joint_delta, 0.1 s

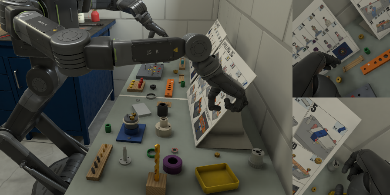R joints 79 40 -73 55 67 -56 17, 679 -349 966, 0 0 -100, 100 0 0, 14, tips 17 27 106, 17 67 108, 6 43 74, -10 40 66, -21 39 59. L joints 73 70 -78 127 50 -70 62, 430 270 971, 0 0 -100, -100 0 0, 96, tips 15 12 123, 21 -106 124, 4 -106 125, -13 -107 122, -28 -104 102. Torso joints 326. Base. Camera 533 -983 1334, -12 88 -46, 99 13 -1

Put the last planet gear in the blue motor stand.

R433478501459483575493500t500501500i500500500m500500500r500500499l499500499 L500501500500500500500500 B500500500
